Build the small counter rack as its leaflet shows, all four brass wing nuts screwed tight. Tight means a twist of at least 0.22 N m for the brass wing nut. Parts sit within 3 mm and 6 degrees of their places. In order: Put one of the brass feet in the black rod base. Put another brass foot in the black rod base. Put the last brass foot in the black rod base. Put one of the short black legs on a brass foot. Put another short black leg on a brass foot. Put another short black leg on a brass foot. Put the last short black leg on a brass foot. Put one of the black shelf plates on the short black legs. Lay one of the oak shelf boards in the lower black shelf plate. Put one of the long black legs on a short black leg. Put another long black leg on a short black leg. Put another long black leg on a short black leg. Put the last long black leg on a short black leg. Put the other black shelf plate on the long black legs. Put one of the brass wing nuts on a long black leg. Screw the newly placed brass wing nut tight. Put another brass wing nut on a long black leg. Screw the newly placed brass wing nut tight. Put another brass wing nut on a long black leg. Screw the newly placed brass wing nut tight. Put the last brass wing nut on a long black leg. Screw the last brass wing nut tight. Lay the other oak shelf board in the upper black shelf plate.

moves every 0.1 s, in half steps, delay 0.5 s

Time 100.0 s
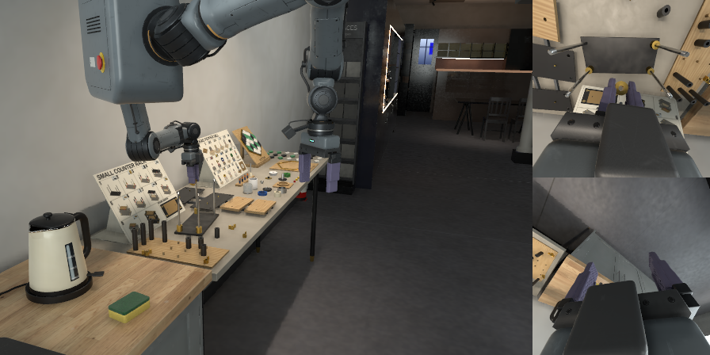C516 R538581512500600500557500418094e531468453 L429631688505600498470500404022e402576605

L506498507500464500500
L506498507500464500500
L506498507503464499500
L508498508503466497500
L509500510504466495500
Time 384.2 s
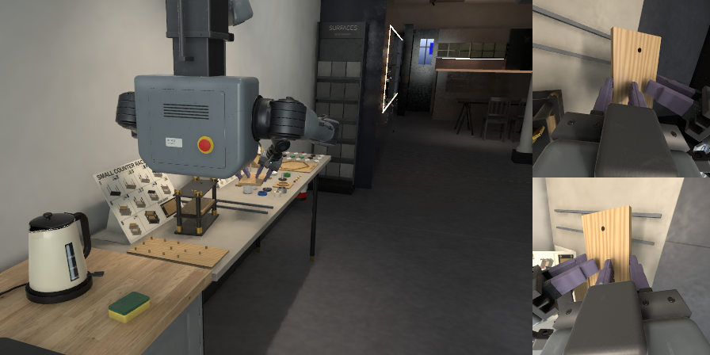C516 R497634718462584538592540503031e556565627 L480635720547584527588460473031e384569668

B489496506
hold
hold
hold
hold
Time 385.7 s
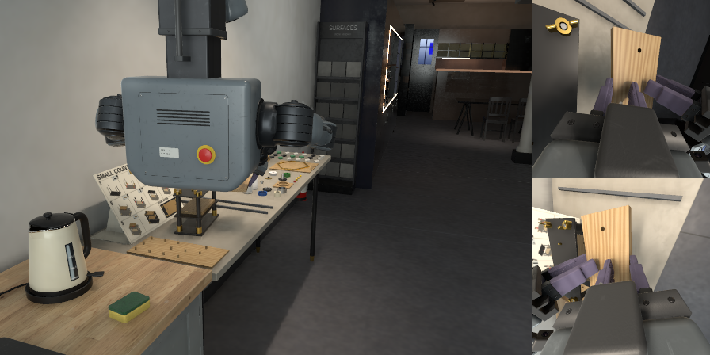C516 R481631692460585535592539510031e550564606 L463631692544584531590460481031e374568628

R399488487501504507500 L433492489499512493500
R401492488502504505500 L432496491501512494500
R407500489502504505500 L434504491501510494500
R421516490502504505500 L447520492501508494500
R444530494 L466534494500506496500
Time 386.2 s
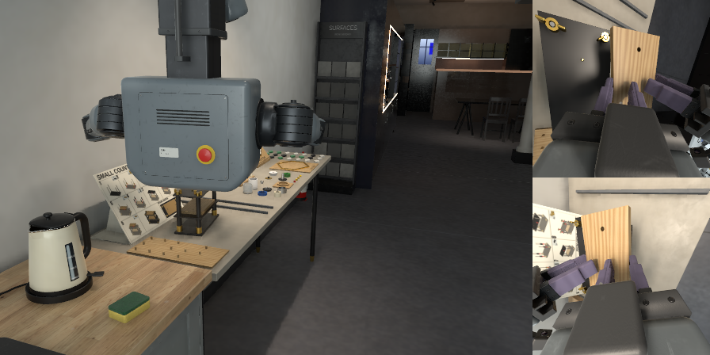C516 R462621689461584537592540506030e541561609 L444620691548583528587458475030e358563622

R469536496 L487540495
R483532499 L503534497
R485522500 L512522497
R482508501 L516510498
hold
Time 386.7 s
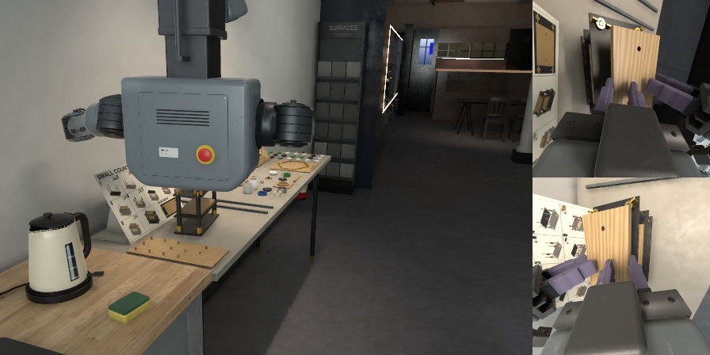C516 R442623687463584540592540501029e526562611 L424623689551583525585457469029e346562613

R483496499 L517500496500504496500
hold
hold
hold
R481496498
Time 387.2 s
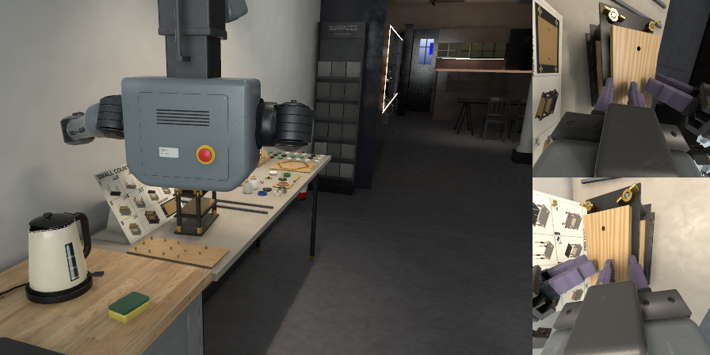C516 R441630687463584540592540501030e522566610 L422630689550583524585458469029e345565612

R479500498501498509500 L520500493498502499500
R477502497502498512500 L523504492499502502500
R477502497 L525506493
R475500498 L525506493
R474500500 L524506495
R475500498 L526504496
R475496498 L527502494
hold
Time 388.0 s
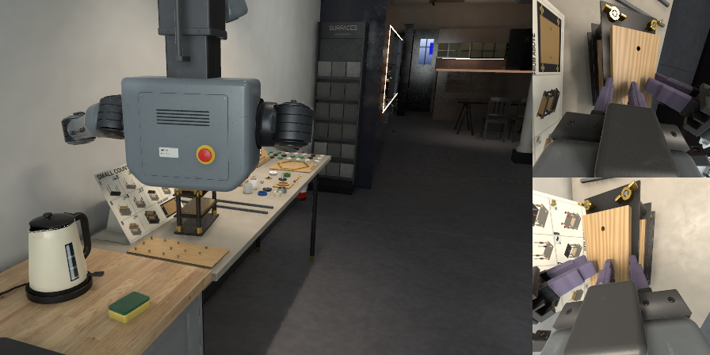C516 R440631687462584540591541500030e522567610 L422630689548585525587460469030e346565613

hold
R477498497 L522502494
R482500497 L519504495
R489500495 L510504496
R496500494 L503500497
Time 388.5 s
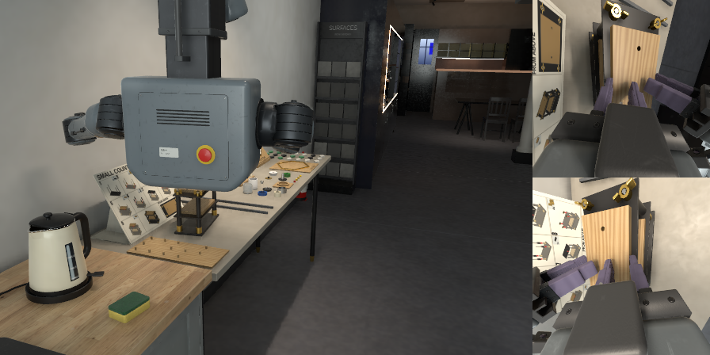C516 R440633687463584540591541500031e522568610 L423632689546585525587461470031e346565613

R503498493 L496498498
R511492494 L489492500
R514470497499500502500 L487472501
R511450500 L488450502
R506448501 L492446503
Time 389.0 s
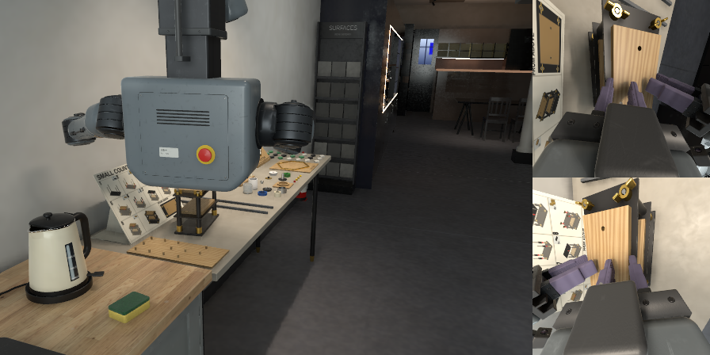C516 R441633686461583541591542501028e524569609 L422633689548584524586460469028e346565612

R508456497500500500540 L492454499500500500540
R518468479500500500540 L478468486500500500540
R531476463500500500540e553494494 L459478474500500500540
R534484460500500500540 L453484471500500500540
R527486468500500500540 L462488477500502500540
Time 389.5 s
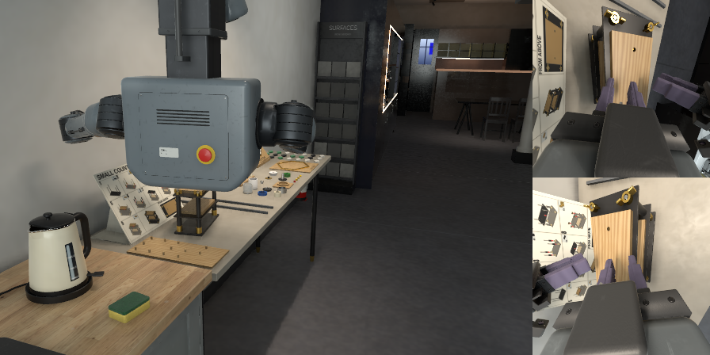C516 R443624685459582540590545501027e529567610 L419623689550583524585458468027e343562611

R514492482498500499540 L479492489498502499540
R504498495498500499529 L493498497498500499530
L500500500
hold
hold
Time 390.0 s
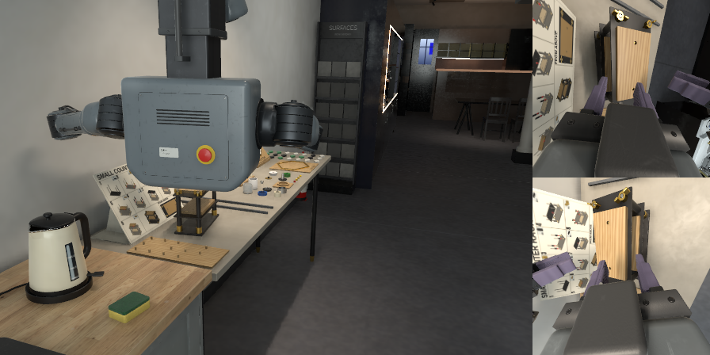C516 R449618678459581541590545501058e538565609 L411617684550583524585458468057e337559606

hold
hold
hold
hold
L499500502
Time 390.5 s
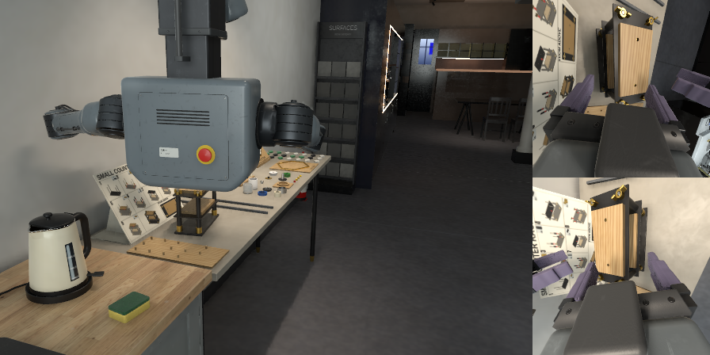C516 R451617677459582540590544501094e541566608 L409617683550583523585458468094e336558604

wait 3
R500498500 L502496501
R500488500e503490499 L502486501e500484500
R500474500e503474499 L500474500e498468499
R500462500e503462499 L499462502e498460499
R500454500e502458501 L500456500e500460500
R502454501e500460500 L500454500e500462500
R500458500e500462500 L500458500e500462500
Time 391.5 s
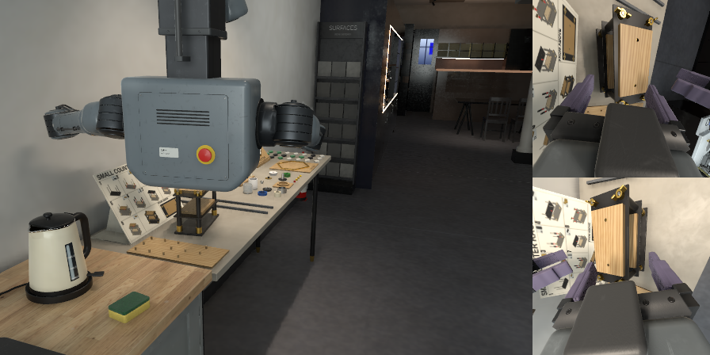C516 R451617677459582540590544501094e541565608 L410616683550583523585458468094e336558604

R498462499e500462500 L500462500e500462500
R500464500e501464498 L500464500e500464500
R500460500e503460499 L500458500e500460500
R500460500e502460501 L500462500e500460500
R500464500e500464500 L500466500e500464500
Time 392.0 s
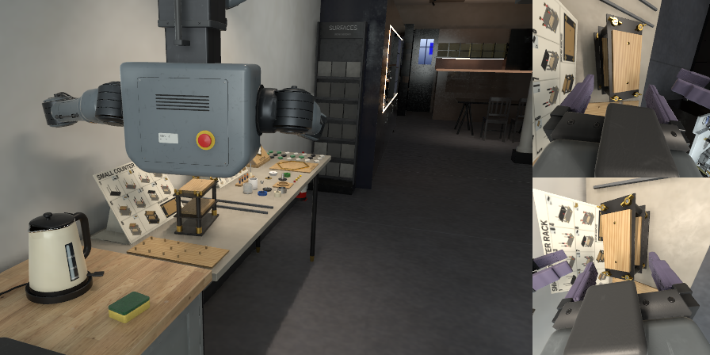C516 R451605677459582540590544501094e541556608 L409605683550583523585458468094e336548604

R500466500e501464498 L500464500e500464500
R500462500e501460498 L500460500e500460500
R500458500e500458500 L500458500e500456500
R500458500e500460500 L500460500e500458500
R500460500e500460500 L500460500e500460500
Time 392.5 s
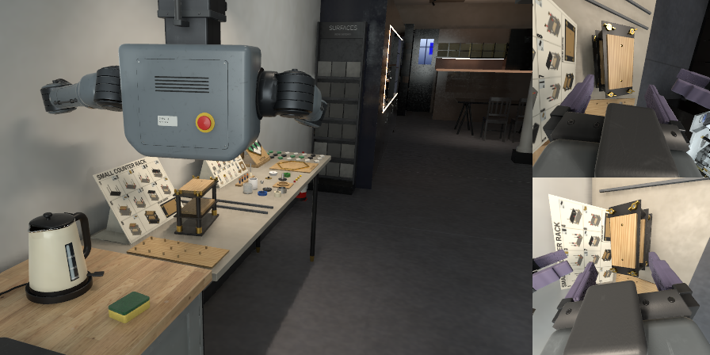C516 R451595677459582540590544501094e541545608 L409595683550583523585458468094e336538604

R500466500e501462498 L500466500e500462500
R500476500e501470498 L500478500e501468498
R500492500
hold
hold
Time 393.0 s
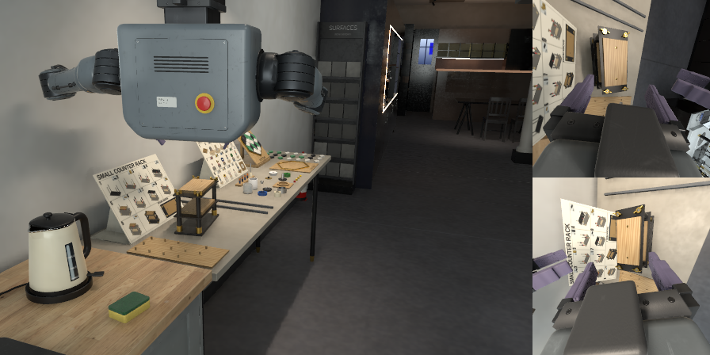C516 R451584677459582540590544501094e541534608 L409583683550583523585458468094e336526604

hold
hold
hold
hold
hold
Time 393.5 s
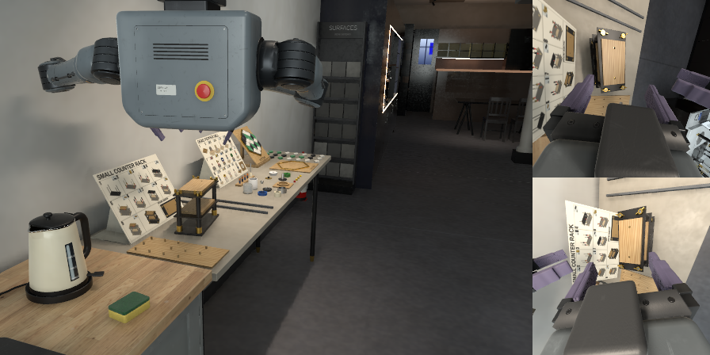C516 R451580677459582540590544501094e541528608 L410580683550583523585458468094e336520604

hold
hold
hold
hold
hold
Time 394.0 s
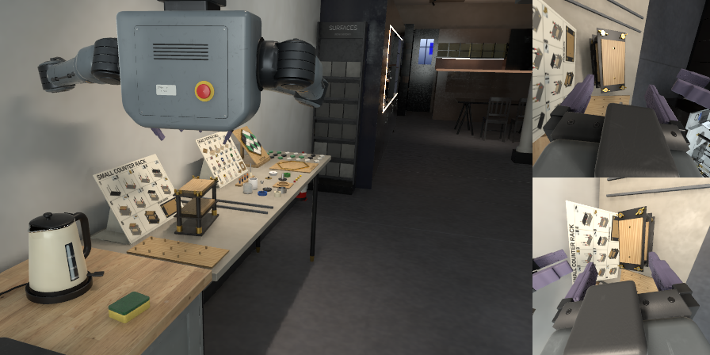C516 R451580677459582540590544501094e541528608 L409579683550583523585458468094e336520604

hold
hold
hold
hold
hold
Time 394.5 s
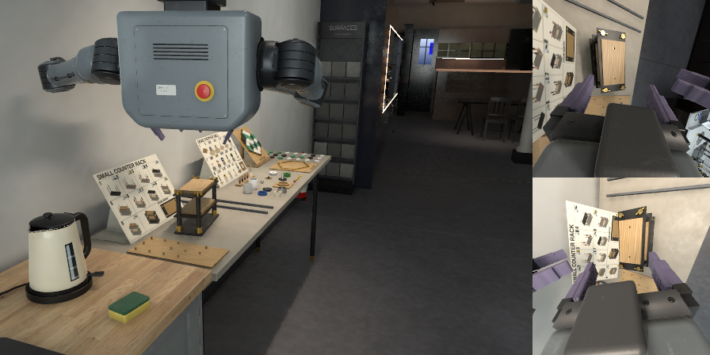C516 R451580677459582540590544501094e541528608 L409579683550583523585458468094e336520604

done
